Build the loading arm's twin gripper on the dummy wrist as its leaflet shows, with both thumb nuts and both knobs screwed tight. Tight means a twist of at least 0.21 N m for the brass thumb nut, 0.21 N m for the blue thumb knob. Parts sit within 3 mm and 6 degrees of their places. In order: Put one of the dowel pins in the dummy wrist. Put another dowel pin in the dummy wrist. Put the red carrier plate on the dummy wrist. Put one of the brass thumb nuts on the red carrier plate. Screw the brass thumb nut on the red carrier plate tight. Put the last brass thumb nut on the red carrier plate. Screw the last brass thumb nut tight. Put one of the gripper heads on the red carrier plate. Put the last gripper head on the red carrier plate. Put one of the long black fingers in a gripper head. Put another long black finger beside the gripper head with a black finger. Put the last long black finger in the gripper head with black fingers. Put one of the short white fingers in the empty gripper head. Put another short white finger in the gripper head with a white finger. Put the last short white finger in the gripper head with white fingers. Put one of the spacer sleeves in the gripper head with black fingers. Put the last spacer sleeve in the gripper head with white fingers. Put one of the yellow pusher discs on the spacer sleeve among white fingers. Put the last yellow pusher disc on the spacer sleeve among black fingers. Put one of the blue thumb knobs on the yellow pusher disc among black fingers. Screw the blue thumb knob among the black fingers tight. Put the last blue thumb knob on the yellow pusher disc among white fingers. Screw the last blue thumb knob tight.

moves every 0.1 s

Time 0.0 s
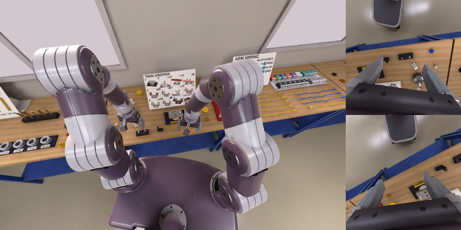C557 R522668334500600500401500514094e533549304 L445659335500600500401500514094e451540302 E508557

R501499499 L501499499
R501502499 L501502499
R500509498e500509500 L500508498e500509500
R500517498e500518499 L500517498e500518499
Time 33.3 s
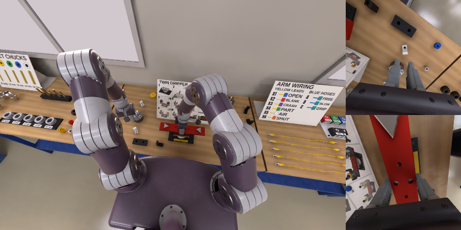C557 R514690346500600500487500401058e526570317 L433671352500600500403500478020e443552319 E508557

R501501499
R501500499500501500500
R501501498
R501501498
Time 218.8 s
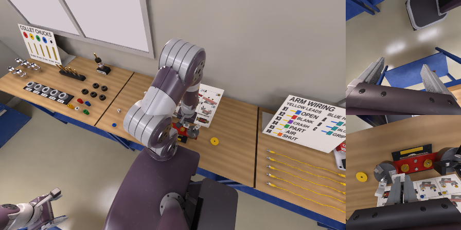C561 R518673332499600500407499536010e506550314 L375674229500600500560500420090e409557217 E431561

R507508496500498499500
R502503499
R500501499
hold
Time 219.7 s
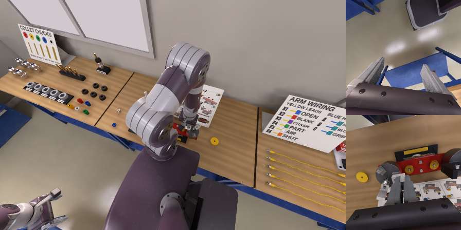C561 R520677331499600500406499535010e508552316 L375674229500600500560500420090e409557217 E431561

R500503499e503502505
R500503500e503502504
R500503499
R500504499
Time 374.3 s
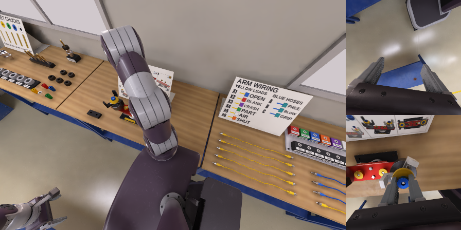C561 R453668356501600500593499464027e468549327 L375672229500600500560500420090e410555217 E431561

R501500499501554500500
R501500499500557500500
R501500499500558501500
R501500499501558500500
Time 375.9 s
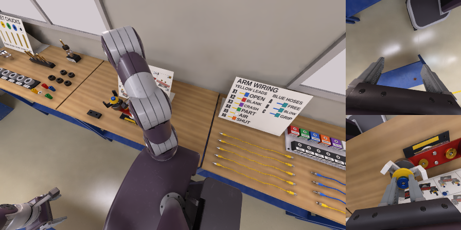C561 R453668356500600500421500561027e468549327 L375672229500600500560500420090e410555217 E431561

R501500499500558500500
R501500499500558500500
R501499499500500500500
hold
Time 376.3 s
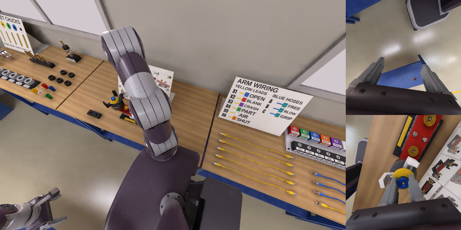C561 R453668356500600500464500593027e468549327 L375672229500600500560500420090e410555217 E431561

hold
hold
hold
R501499499500501500500
R501499499500508500500
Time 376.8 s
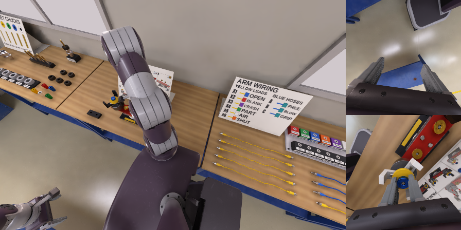C561 R453668356500600500456500590026e468549327 L375672229500600500560500420090e410555217 E431561

R501499499500516500500
R501499499500522500500
R501499499500526500500
R501499499500527500500
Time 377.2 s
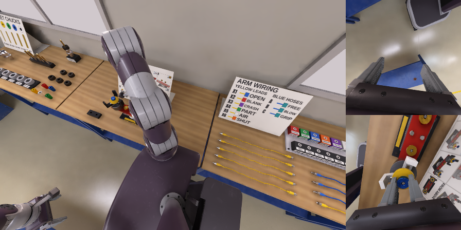C561 R453668356500600500487500599027e468549327 L375672229500600500560500420090e410555217 E431561

R501499499500528500500
R500499499500528500500
R500499499500528500500
R500499499501525500500
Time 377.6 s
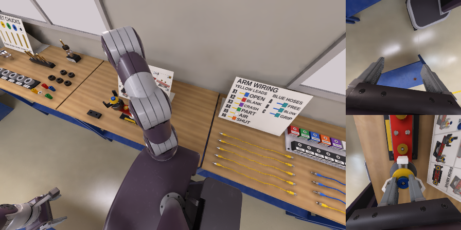C561 R453668356500600500527500596027e468549327 L375672229500600500560500420090e410555217 E431561

R501499499501521500500
R501499499500512500500
hold
hold
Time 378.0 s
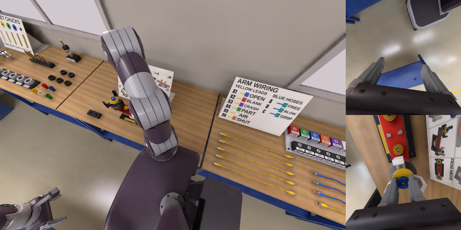C561 R453668356500600500540500592026e468549327 L375672229500600500560500420090e410555217 E431561

R501499499500501500514
R501499499500501500511
hold
hold
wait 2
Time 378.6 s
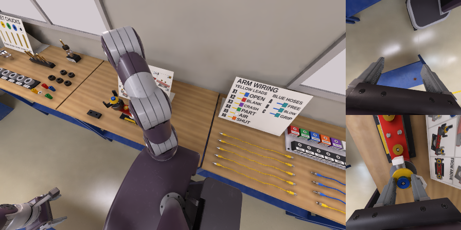C561 R453668356501600500541500591037e468549327 L375672229500600500560500420090e409555217 E431561

R501492499
R501483499
R501470499500496501500
R501459499500491500540
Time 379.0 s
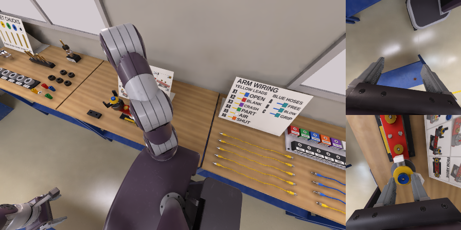C561 R453661356500600500539500592037e471545322 L375672229500600500560500420090e410555217 E431561

R500451499500482500540
R499450499500473500534
R498459500499463500500
R498471500499456499500
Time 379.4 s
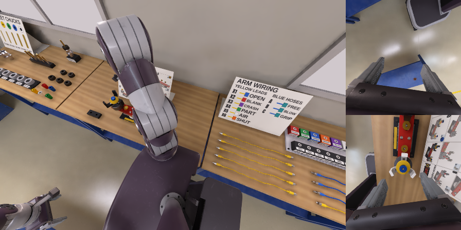C561 R452642356500600501501499600080e477537311 L375672230500600500560500420090e409555218 E431561

R498485500499452499500
R498494500500452500500
R498498500500452500500
R498499500500452500500
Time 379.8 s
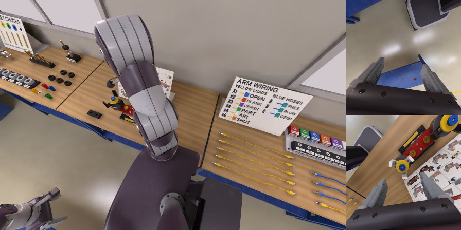C561 R451638356500600500435500576080e477536309 L375672229500600500560500420090e410555217 E431561

R498499499499453500500
R498499499500453500500
R498500500500453500500
R498500500500453500500
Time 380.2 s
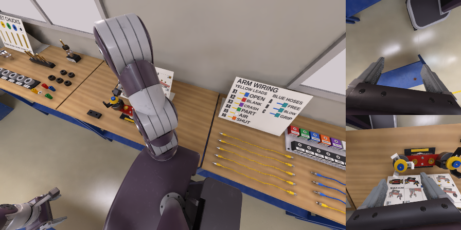C561 R450638356500600500401500515080e477536310 L375672229500600500560500420090e409555217 E431561

R498499500500453500500
R499499499500452500500
R499499499500452500500
R498500500500453500500
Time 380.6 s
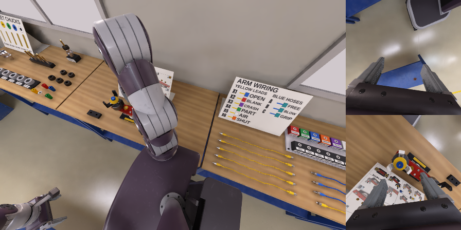C561 R449638356500600500416500446080e476536310 L375672229500600500560500420090e409555217 E431561

R498500500500452500500
R499499500500452500500
R499498500500452500500
R498499499500453500500
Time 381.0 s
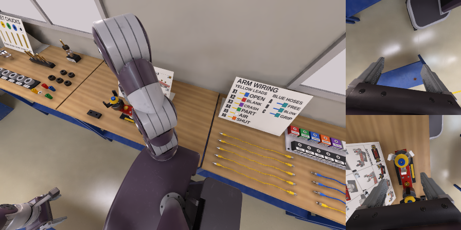C561 R448638357500600500472500404080e476537311 L375672229500600500560500420090e410555217 E431561

R498499499500453500500
R498499500500453500500
R498499500500453500500
R498500500500454500500
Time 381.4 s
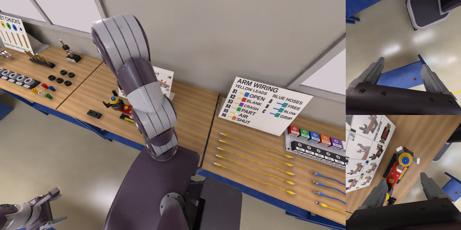C561 R446638357500600500542500409080e475537311 L375672229500600500560500420090e409555217 E431561

R499499500501459500500
R499499499501466501500
R500499499500477501500
R501499499500486500500
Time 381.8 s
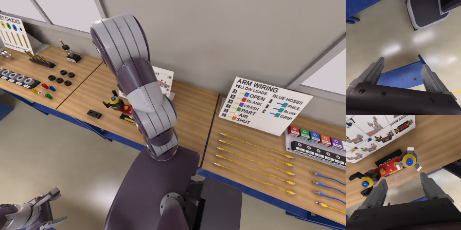C561 R446638357500600500581500441080e475537311 L375672229500600500560500420090e410555217 E431561

R501499499500494500500
hold
hold
hold
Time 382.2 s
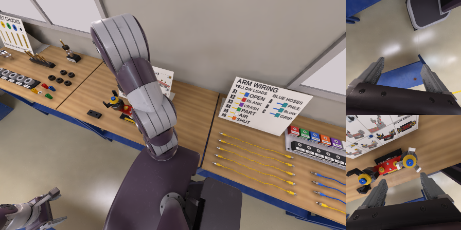C561 R446638357500600500584500446080e475537311 L375672229500600500560500420090e410555217 E431561

hold
hold
hold
hold
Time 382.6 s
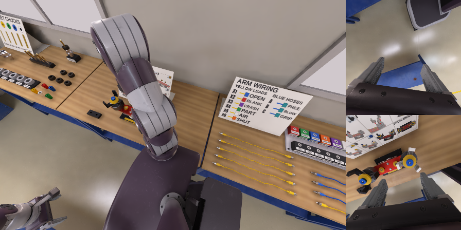C561 R446638357500600500584500446080e475537311 L375672229500600500560500420090e410555217 E431561

hold
hold
hold
hold
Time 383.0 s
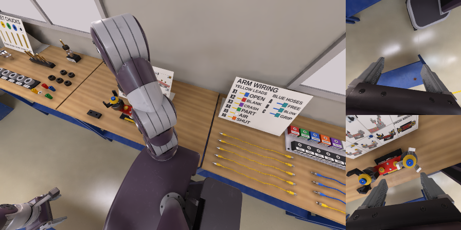C561 R446638357500600500584500446080e475537311 L375672229500600500560500420090e410555217 E431561

done
